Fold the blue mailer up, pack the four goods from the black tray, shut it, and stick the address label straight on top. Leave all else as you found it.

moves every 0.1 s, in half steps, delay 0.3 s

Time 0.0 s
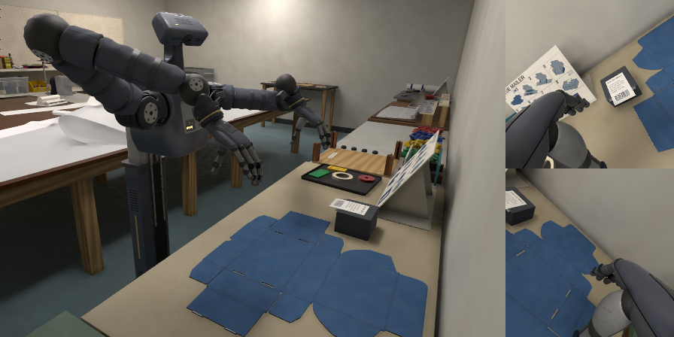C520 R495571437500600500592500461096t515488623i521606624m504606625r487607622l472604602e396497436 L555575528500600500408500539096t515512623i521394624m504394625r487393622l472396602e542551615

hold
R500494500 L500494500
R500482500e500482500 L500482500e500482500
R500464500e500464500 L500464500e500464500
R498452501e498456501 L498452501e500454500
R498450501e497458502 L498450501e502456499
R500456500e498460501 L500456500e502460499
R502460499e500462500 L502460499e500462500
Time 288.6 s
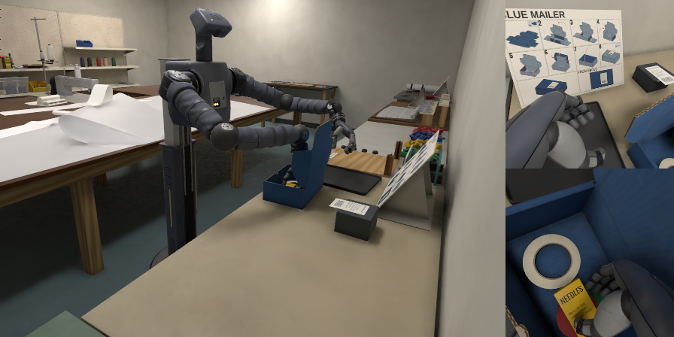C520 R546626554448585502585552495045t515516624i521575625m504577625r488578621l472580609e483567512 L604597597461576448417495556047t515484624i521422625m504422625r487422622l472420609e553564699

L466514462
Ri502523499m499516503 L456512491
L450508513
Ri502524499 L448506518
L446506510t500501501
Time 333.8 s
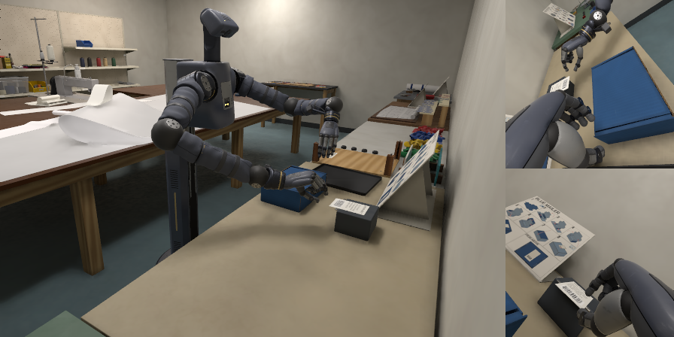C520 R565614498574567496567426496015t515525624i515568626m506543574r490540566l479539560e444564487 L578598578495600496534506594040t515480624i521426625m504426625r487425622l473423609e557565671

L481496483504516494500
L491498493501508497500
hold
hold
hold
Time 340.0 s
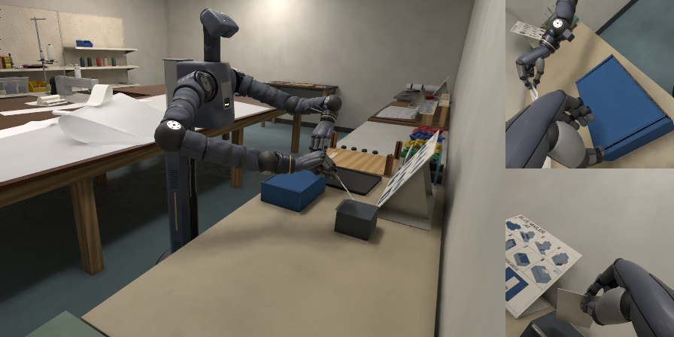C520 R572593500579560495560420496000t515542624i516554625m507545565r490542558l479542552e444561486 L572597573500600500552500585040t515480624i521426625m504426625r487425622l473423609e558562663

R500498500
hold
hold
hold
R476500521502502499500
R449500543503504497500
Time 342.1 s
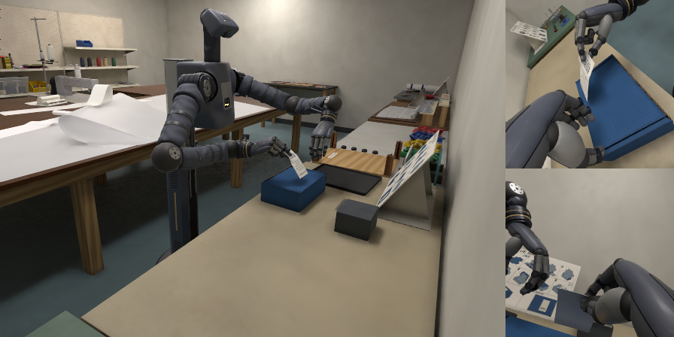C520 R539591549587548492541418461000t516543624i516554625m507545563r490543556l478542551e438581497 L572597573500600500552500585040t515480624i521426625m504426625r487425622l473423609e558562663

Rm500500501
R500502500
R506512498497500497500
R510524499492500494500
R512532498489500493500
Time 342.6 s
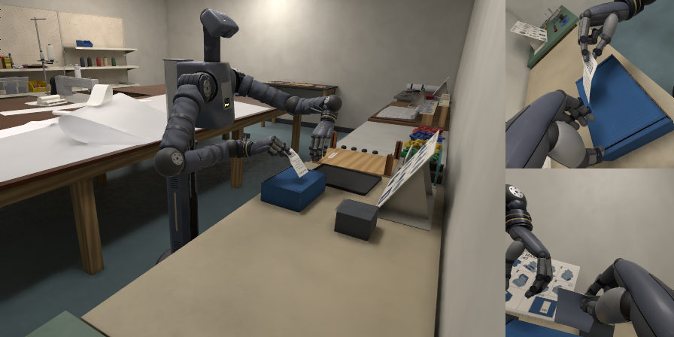C520 R539592551588547492540418459000t516543624i516555625m507545564r490542557l478542552e439586501 L572597573500600500552500585040t515480624i521426625m504426625r487425622l473423609e558562663

R512536498492502494500e509510507
R506534500495502498500
R501528502497500499500
R491528505
R486524507
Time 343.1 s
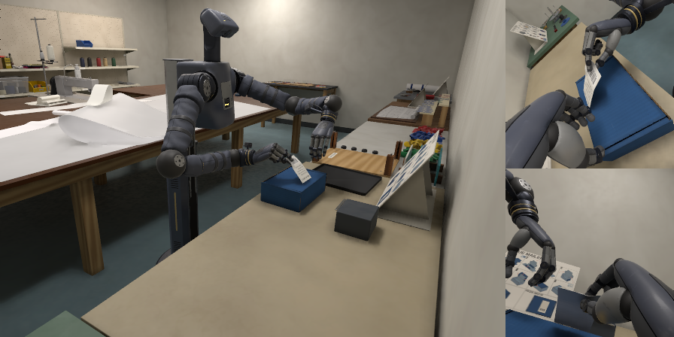C520 R542599550590542488535413464000t516543624i516555625m507545565r490542557l478542552e440588503 L572597573500600500552500585040t515480624i521426625m504426625r487425622l473423609e558562663

R486522507
R490520508
R494520506
R493518505
R494516502
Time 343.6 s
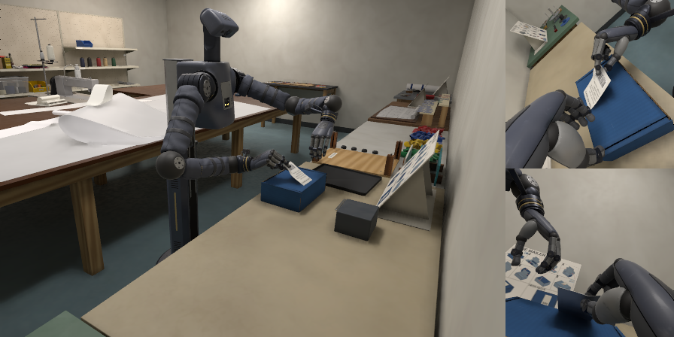C520 R539606552590542488535413465000t516543624i516555625m507545565r490542557l478542552e438590505 L572597573500600500552500585040t515480624i521426625m504426625r487425622l473423609e558562663

R498512501
hold
hold
hold
L484506474
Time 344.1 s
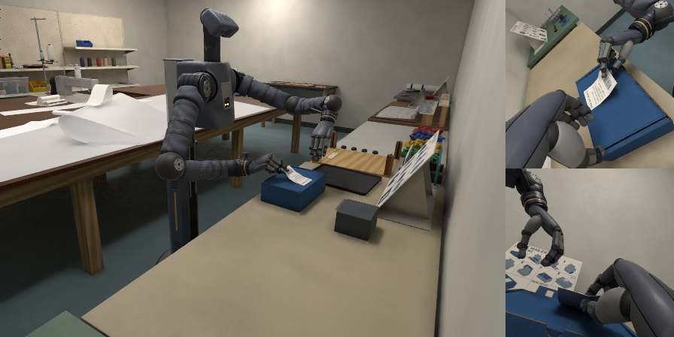C520 R538609552590542488535413465000t516543624i516555625m507545565r490542557l478542552e438591506 L572597573500600500552500585040t515480624i521426625m504426625r487425622l473423609e558562663

L468514445e494500460
L455518427e491500444
L453520419e485502438
L450524418
L452528424e479500435
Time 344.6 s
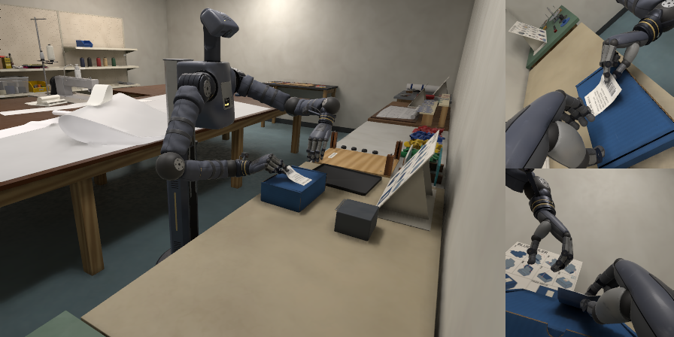C520 R538609553590542488535413465000t516543624i516555625m507545565r490542557l478542552e438591506 L568599565500600500552500585040t515481624i521426625m504426625r487425622l473423609e557562659

L462534441e487492451
L476538462e492492471
L490536482e495498487
L497530497e499502496
L501528502e500504500
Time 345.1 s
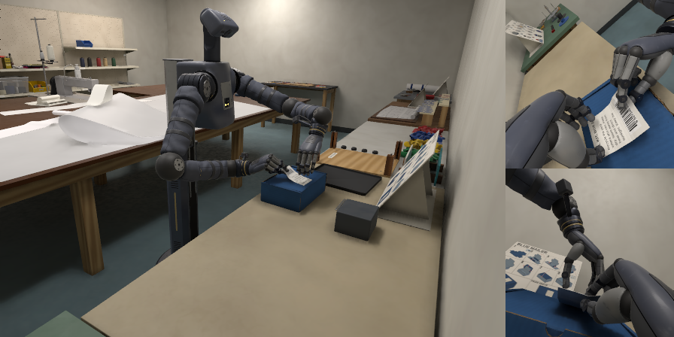C520 R538609552590542488535413465000t516543624i516555625m507545565r490542557l478542552e438592506 L556606546500600501552499585040t515481624i521426625m504426625r487425622l473423609e552562642

R498500501 L501528502e500504500
L500524500
L501524502e500500500
Rt501507497i501494498 Li500499500m500499501
Rt501508497i501493498m500500499 L503526503t500498500
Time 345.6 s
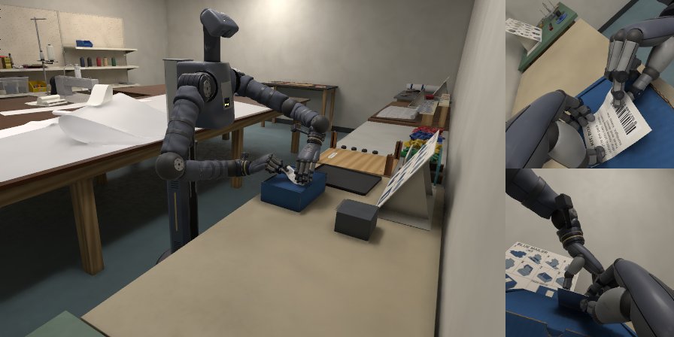C520 R538609553590542488535413465000t516543624i516555625m507545565r490542557l478542552e438591506 L555613545500600500552500586040t515481624i521427625m504426625r487425622l473423609e552562640

Rt501510496i501491497r500501499l501500499
Rt502511496i502490496 Li500498501
Rt501509497i501492497
Rt500503499i500498499l500500501 Lt500497500
Rt500499500i500501500r500499501 Li500497500m500498501
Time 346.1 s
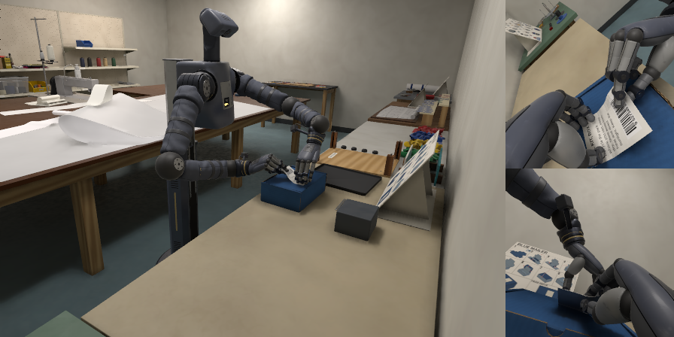C520 R538609553590542488535413465000t516543624i516554625m507545564r490543556l478542551e438591506 L555613545501600499552500585040t515482624i521427625m504427625r487425622l473423609e552560640

Rt500497500i500503500
Rt500496500i499504500
Rt500496500i499505500 Lt499497501
Rt500489500i499508501m500498503r500500502l500499501 Li500497501
Rt500489500m500498505r500497504l501498505 Lt499496501m500498502
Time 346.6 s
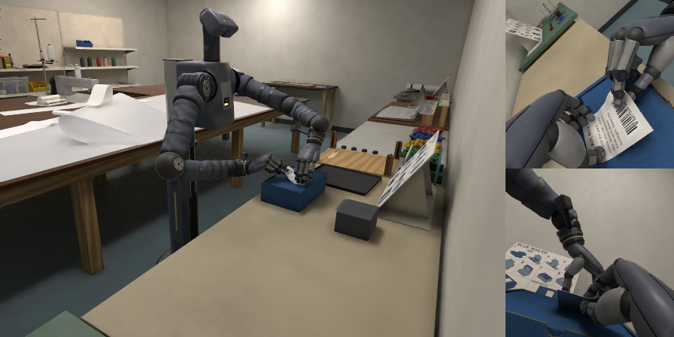C520 R538609553590542488535413465000t515539624i516557625m507545564r490542557l478542552e438591506 L555613545501600499552500585040t515481624i521426625m504426625r487425622l473423609e552560640

Rt501490499m500499507r500498506l500499504
Rt502494499m499500506l500500503 Lt499497500
Rr500501503l500500502 Li501499500
Rt502499500m500500502r500500502
Rt502501500m500501502r500500502 Lt499496499
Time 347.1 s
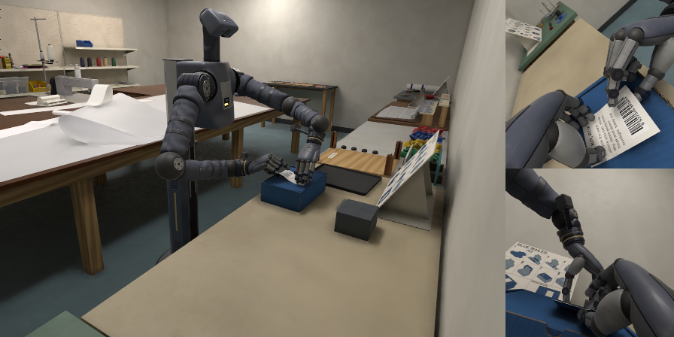C520 R538609553590541488535413465012t514526624i515564626m507543570r490540562l478540556e438591506 L555613545501600500552500586040t515481625i521425626m504426625r487425622l473423609e552560640

Rl500500501
Rt502502500 Lm500497501
R497502503t502503501m500500501 Li499500500
R493504505l501499501
R488504508t502503501 Li499501500
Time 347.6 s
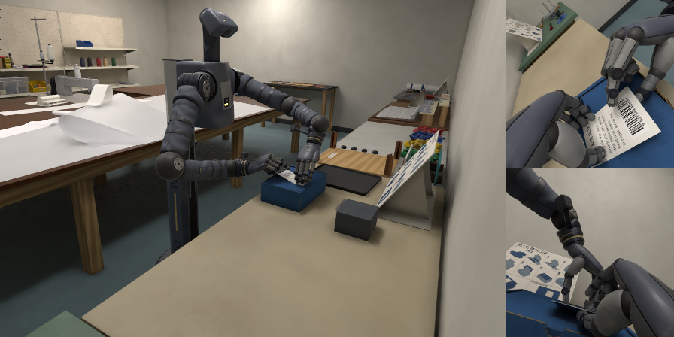C520 R538609553590541488535413465013t515526624i515565626m506544574r490540566l478540559e438591506 L555613545501600499552500586041t515481625i522425625m504426625r487425622l473423609e552560640

R484502510
R474500517t503502499 Lt498495499
R466498518t501501499
R463498515t499500500 Li500502500
R456494509
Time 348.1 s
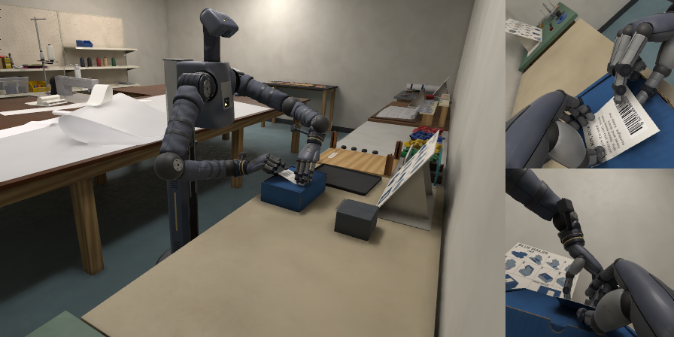C520 R534609555590541488535413465010t516529625i515565626m506543574r490540566l479539559e436592507 L555613545501600499552500586041t515481624i521425625m504426625r487425622l473423609e552560640

R449482493t499499500
R443474469e472448461
R444466448e475424445 Lt499494500i500503500m500497502
R448460431
R451456420
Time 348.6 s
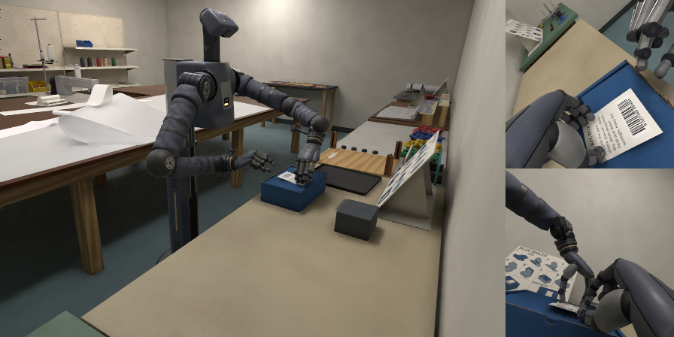C520 R520605556590542488535413465010t515529624i515565626m506543574r490540566l479539559e429586503 L555613545500600499552501586041t515481624i521425625m504426625r487425622l473423609e552560640

R452454417 Li500503500
R462462428
R473472446
R488486470
R498496488 Lt499493500
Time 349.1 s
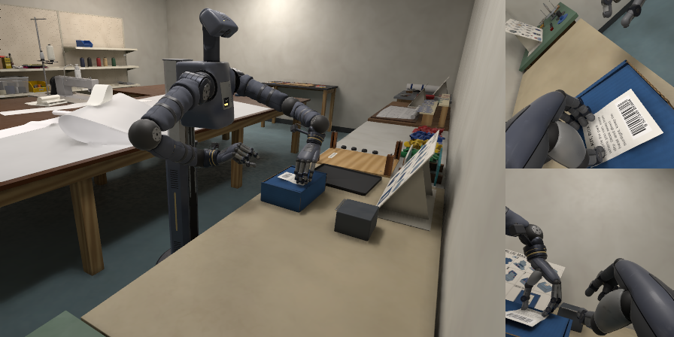C520 R507595538590542488536413465010t515529624i515565626m506543574r490540566l479539559e425562490 L555613545501600499552501586041t515481624i521426626m504426625r487425622l473423609e552560640

hold
Lm500496501
Lt499494499
hold
R507504495
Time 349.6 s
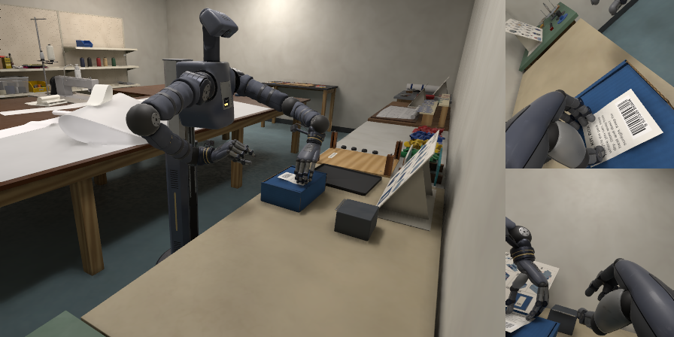C520 R504591533590542488535413465010t515529624i515565626m506543574r490540566l479539559e425550487 L555613545501600499552500586039t515480625i521427626m504426625r487425622l473423609e552560640

R508506493
hold
hold
Li500500499
hold
Rt500498500i500503500 L503524501
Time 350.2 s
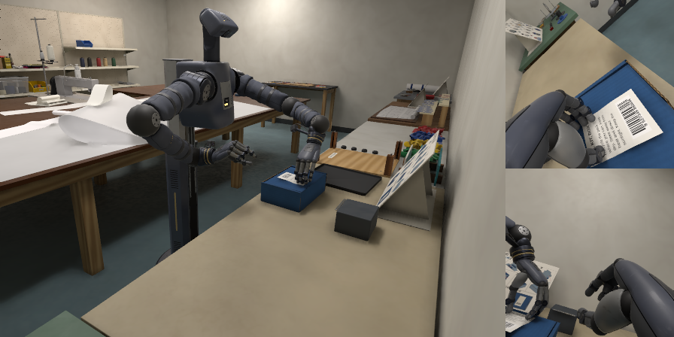C520 R505592533590542488535413465010t515529624i515565626m506543574r490540566l479539559e425550487 L555613545501600499552500586040t515480624i521427625m504425625r487425622l473423609e552560640

Rt500489500i500511500 L502514499i500499500e501498502
Rt500481500i500519500 L501500502i500499501m500498502e506490504
Rt500476500i500524500 L488490508
Rt500479500i500520500 L474482517t500502500
Ri500512499 L466488523t501504500m500502499
L466500525t501505501
L477514514m500502499
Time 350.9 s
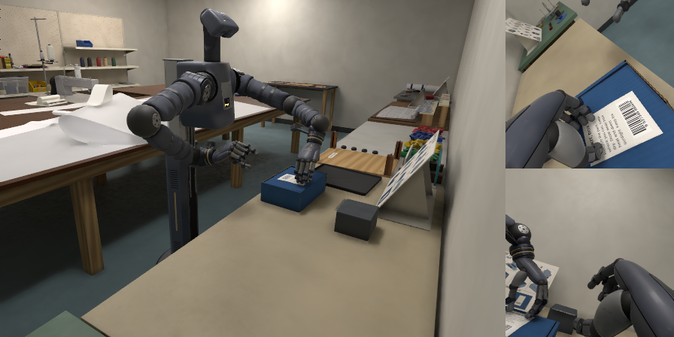C520 R505592532590542488535413465038t515511625i515584626m506544574r490540566l479539559e425550487 L554612545500600500552500586036t514475624i521426625m504423627r487425622l473423609e553559642

L493524505
L500524500
L500518500
hold
Lt500499499
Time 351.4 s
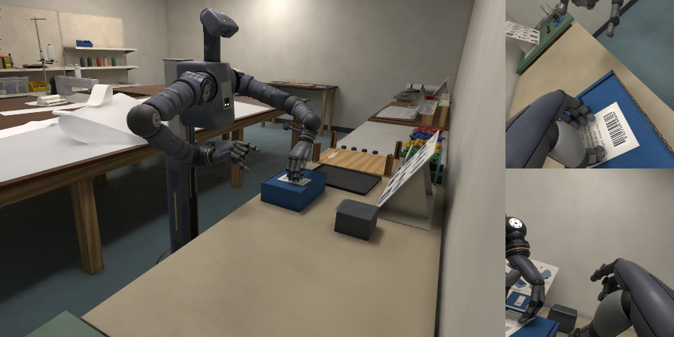C520 R505592532590542488535413465057t515497625i515596625m506544574r490540566l479539559e425550487 L548613550500600499552500586040t515481625i521426626m504426625r487425622l473423609e555560647

L501506502
L499494504t500498499i500499500
L485486512t500499500
L469480521e512486523
L462490526
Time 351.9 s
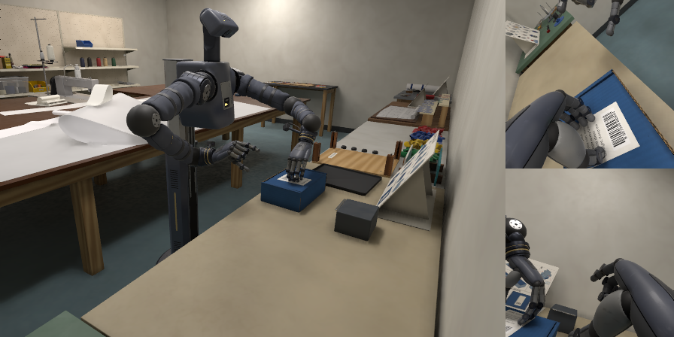C520 R505592532590542488535413465057t515497625i515596625m506544574r490540566l479539559e425550487 L548613550500600500552500586040t515481624i521426625m504426625r487425622l473423609e555560647

L467502522
L479516512
L493522505
L498522501
L500516500
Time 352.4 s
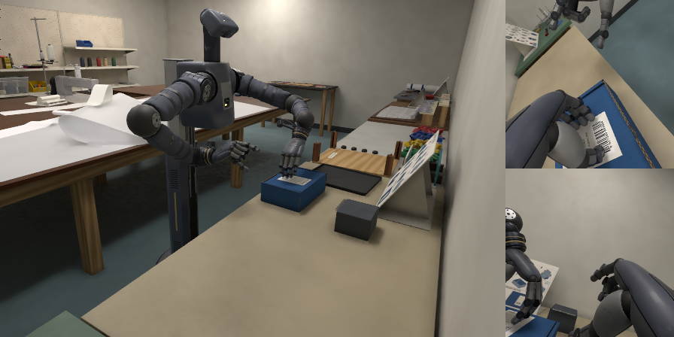C520 R505592533590542488535413465057t515497625i515596625m506544574r490540566l479539559e425550487 L541611555501600500552500585040t515480624i521426625m504425626r487425622l473423609e557559653

L501516502
L501514502
L501500502
L501484502
L500480500
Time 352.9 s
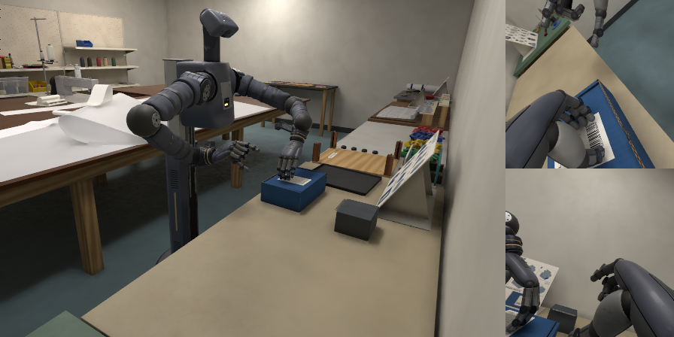C520 R505592533590542488535413465057t515497625i515596625m506544574r490540566l479539559e425550487 L540614555500600499552501586040t515480624i521426625m504426625r487425622l473423609e556561653

L500486500
hold
hold
hold
hold
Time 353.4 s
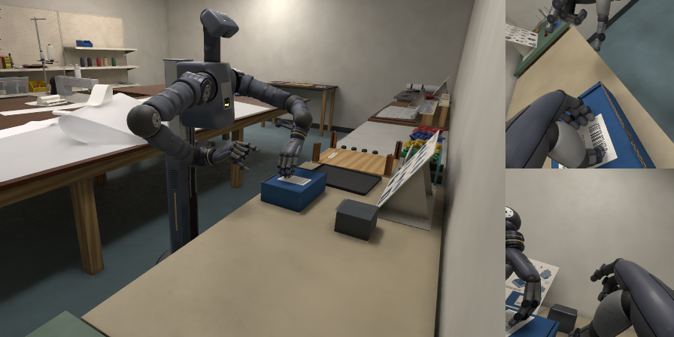C520 R505592532590542488535413465057t515497625i515596625m506544574r490540566l479539559e425550487 L540611555500600500552500586040t515480624i521426625m504425626r487425622l473423609e557560653

R499500503
R497498503
R497498503
hold
hold
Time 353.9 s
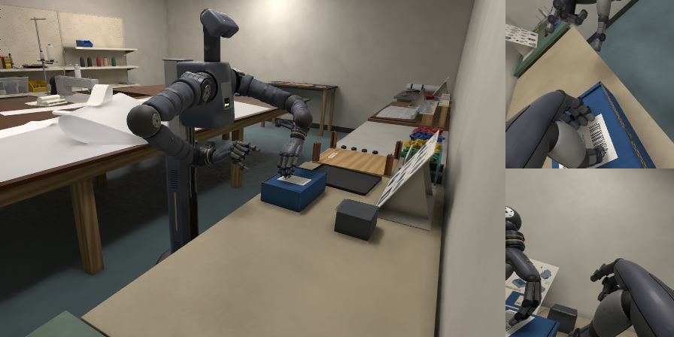C520 R505592533590542488535413465057t515497625i515596625m506544574r490540566l479539559e425550487 L540611555500600500552500585040t515480624i521426625m504425626r487425622l473423609e557560653

L501470502t500504500i500497500m500497500r500496500l500497500
L502438506t500512500i500488500m500488500r500488500l500488500
L513422519t500520500i500481500m500481500r500482500l500484498e516454516
L524424538t500518500i500483500m500483500r500483500l500487497
L537436557
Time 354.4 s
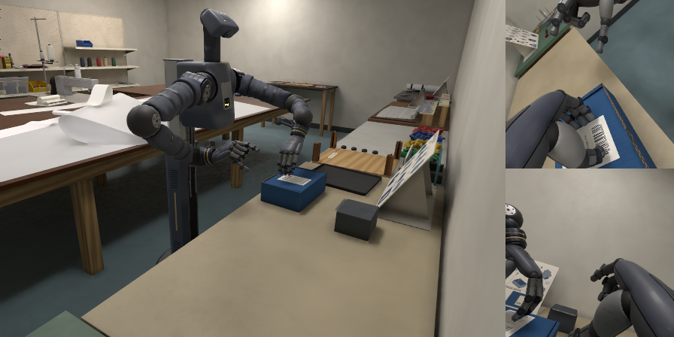C520 R505592533590542488535413465057t515497625i515596625m506544574r490540566l479539559e425550487 L540606555500600500552500585044t515482624i521424625m504423626r487423622l473421609e557559653

L543450570l500497499
L548462576l500498499
L549470580e505484575
L552478581e502484571
L552484581
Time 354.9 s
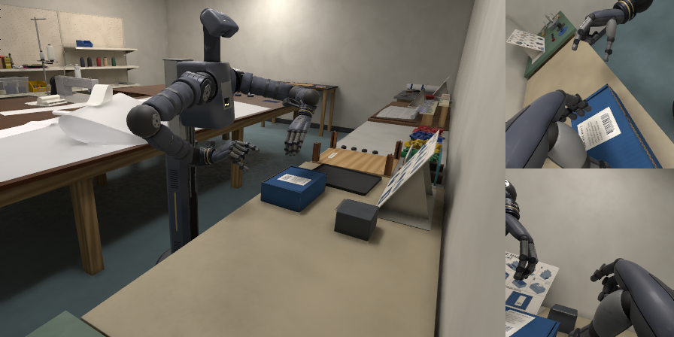C520 R505592533590542488535413465057t515497625i515596625m506544574r490540566l479539559e425550487 L548589568501600499552500586084t515502624i521404626m504404626r487404622l473404607e561549664

L552488581l500501501
L551492580
L543498568l500499500
L530500549
L516498526
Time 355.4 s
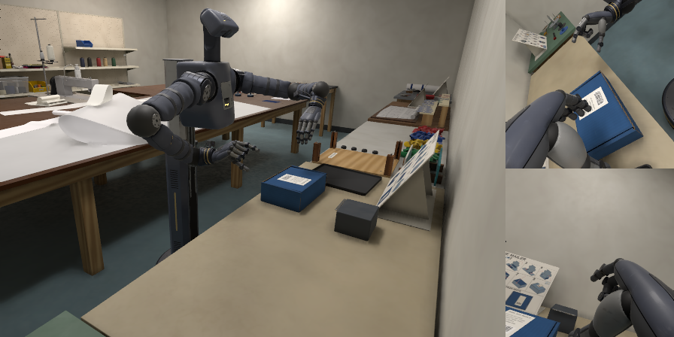C520 R505592533590542488535413465057t515497625i515596625m506544574r490540566l479539559e425550487 L563584590500600499552500585084t515503624i521404626m504404626r487404622l473404606e561547684

hold
L502500499
hold
hold
hold
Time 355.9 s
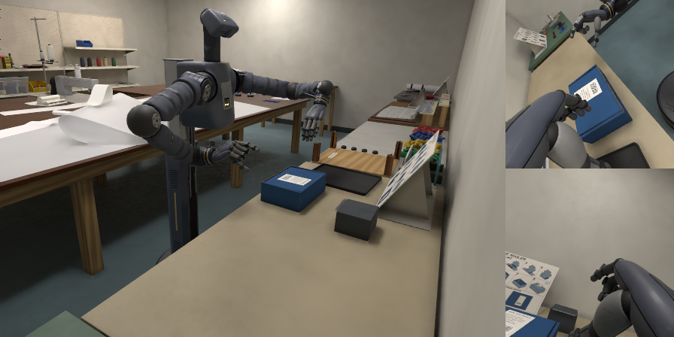C520 R505592533590542488535413465057t515497625i515596625m506544574r490540566l479539559e425550487 L568584599500600500552500585084t515503624i521404626m504404626r487404622l473403606e560547692

hold
hold
hold
hold
hold
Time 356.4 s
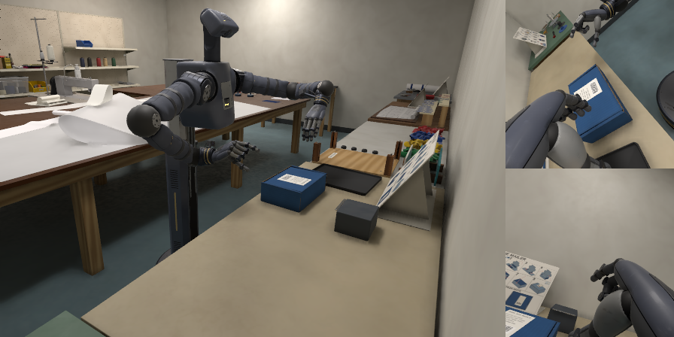C520 R505592533590542488535413465057t515497625i515596625m506544574r490540566l479539559e425550487 L568584599500600500552500585084t515503624i521404626m504404626r487404622l473403606e560547692

hold
hold
hold
hold
hold
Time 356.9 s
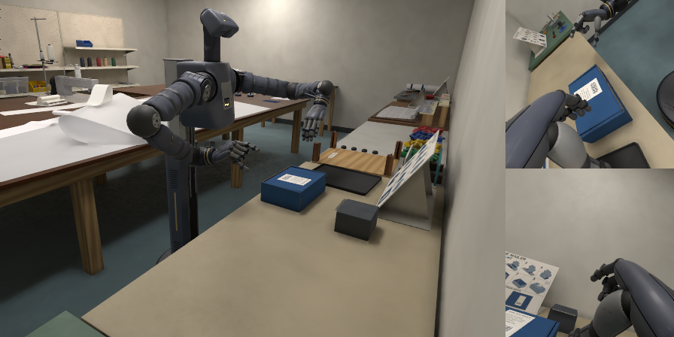C520 R505592533590542488535413465057t515497625i515596625m506544574r490540566l479539559e425550487 L568584599500600500552500585084t515503624i521404626m504404626r487404622l473403606e560547692

done
